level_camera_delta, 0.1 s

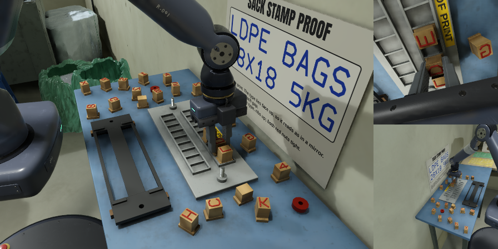R 71 419 503, 7 100 -5, 92 -4 38, 25. Camera 460, 0 59 81, 100 1 0

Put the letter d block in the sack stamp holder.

R501501499502500504488
